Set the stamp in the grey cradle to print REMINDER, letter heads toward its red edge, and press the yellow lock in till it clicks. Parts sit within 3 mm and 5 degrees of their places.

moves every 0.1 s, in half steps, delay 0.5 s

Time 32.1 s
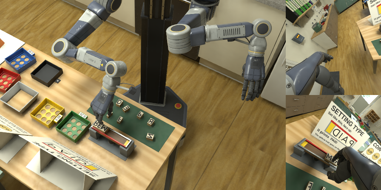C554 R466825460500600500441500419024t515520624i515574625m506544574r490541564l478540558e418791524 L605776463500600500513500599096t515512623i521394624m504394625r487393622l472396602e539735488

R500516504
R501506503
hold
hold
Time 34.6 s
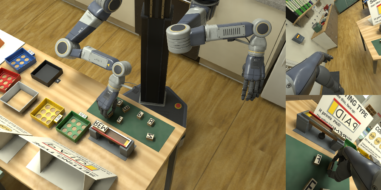C554 R467843474500600500436500423015t515525624i515566625m507544573r490540565l478540559e417801536 L605776463500600500513500599096t515512623i521394624m504394625r487393622l472396602e538735488

R504448441505494496500e511464453
R504466434505492496500i502486496m500500497r500501497l500501498e512466458
R503484431505492496500
R504494434505494496500m500500497l500501498
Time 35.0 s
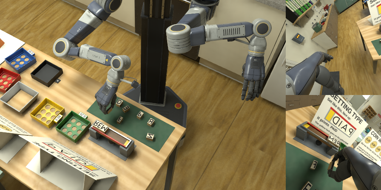C554 R467829470501600501438502422014t515526624i515566625m507544569r490540561l479540556e417796529 L605776463500600500513500599096t515512623i521394624m504394625r487393622l472396602e538735488

R502498440505494496500m500500497r499501498l500501498
R503498450502494497500
R503498462502496497500
R500500474501498498500m500501499r500502499
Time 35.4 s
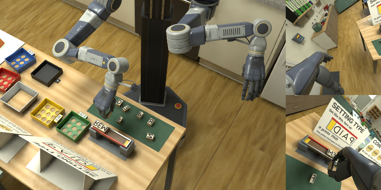C554 R468821455504600506442507419014t515526624i516566625m507544566r490541558l479540553e420788520 L605776463500600500513500599096t515512623i521394624m504394625r487393622l472396602e538735488

R498498485
R500498493
hold
R501500503
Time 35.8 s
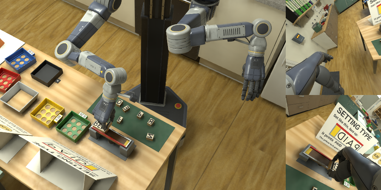C554 R469821444506599510446512417014t515526624i516566625m507544563r490542556l478541551e424785514 L605776463500600500513500599096t515512623i521394624m504394625r487393622l472396602e538735488

hold
hold
hold
R498508503500498500500e497498501
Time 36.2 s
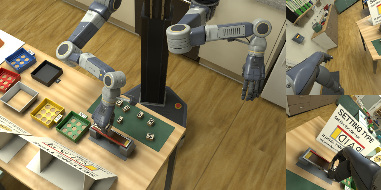C554 R469821441506599510446512417014t515526624i516566625m507545562r490543556l478541551e425785513 L605776463500600500513500599096t515512623i521394624m504394625r487393622l472396602e539735488

R496520502e497504505
R496522502e500508504
R499520502e502508504
R498512499
R497504498
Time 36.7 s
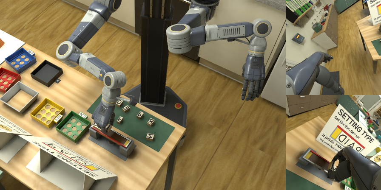C554 R469821441506599510446512417014t515526624i516566625m507545562r490543556l478541551e425785513 L605776463500600500513500599096t515512623i521394624m504394625r487393622l472396602e539735488

R496504502496500502500
R497504508490500505500
R497504512486500508500
R497504512486500510500
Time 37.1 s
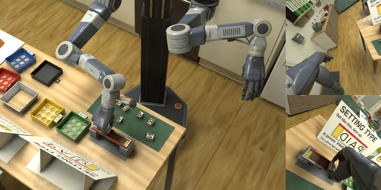C554 R468826441506599510447512416014t515526624i516566625m507545562r490543556l478541551e425786514 L605776463500600500513500599096t515512623i521394624m504394625r487393622l472396602e538735488

R500502507491500506500
hold
hold
hold
